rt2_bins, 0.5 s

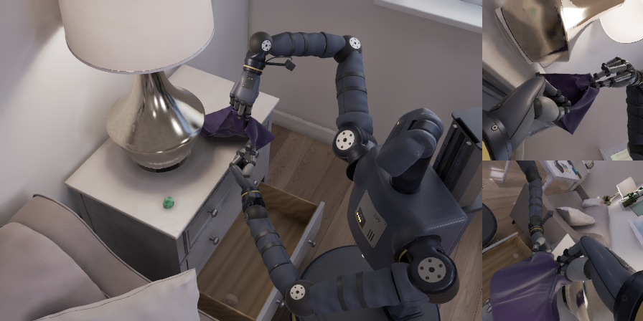R 353 -422 927, 16 -5 -99, 52 85 5, 0, tips 15 39 125, 25 50 126, 4 49 126, -10 43 55, -22 42 51. L 345 -378 821, -63 -69 35, -75 66 -2, 0, tips 14 -38 125, 24 -48 125, 7 -49 126, -10 -42 57, -22 -41 51. Camera 692 661 2007, -19 -63 -75, -96 28 1

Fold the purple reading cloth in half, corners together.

0 131 106 154 134 129 70 255 128 128 128 128 128 128 128 128 128 128 128 128 128 128 128 130 132 177 142 120 122 255 128 128 128 128 128 128 128 128 128 128 127 127 128 128 128
